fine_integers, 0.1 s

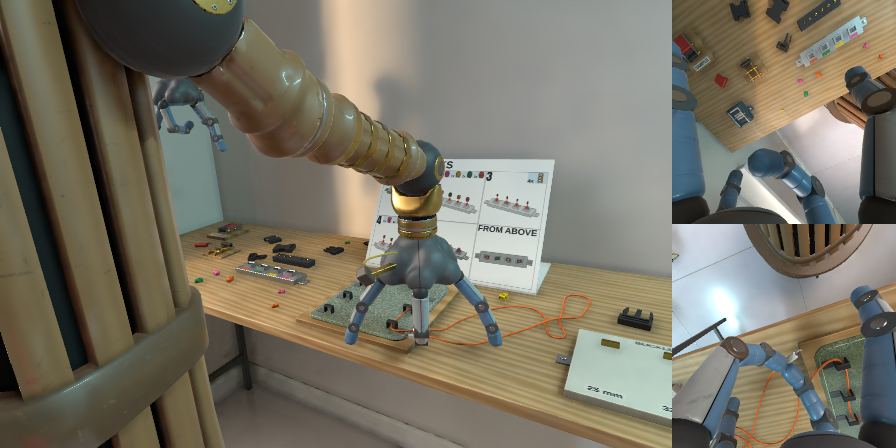R 293 -314 39, 0 0 -100, 98 20 0, 0, tips 0 -9 163, 116 0 177, 0 10 163, -117 0 176. L 577 341 344, 0 0 -100, 0 -100 0, 195, tips 0 110 179, 144 0 159, 0 -110 179, 26 0 114. Base. Camera -325 -431 419, 89 36 -27, 36 -93 -8
29251,-31433,3887,19801,24367,-43,0,0,-852,16293,11638,-1,17681,1,955,16337,-11669,7,17624,57719,34115,34398,31407,2,-30,19540,0,10995,17877,14442,0,15908,-1,-10986,17877,2600,1,11386,0,0,0

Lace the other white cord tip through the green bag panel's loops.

29255,-29486,3891,21023,23332,8,0,0,-371,15906,11628,-1,17689,1,265,15856,-11646,7,17633,57747,34095,34382,31406,6,-17,19540,0,10978,17881,14639,0,15761,-1,-10987,17877,2606,1,11356,-1,12,2
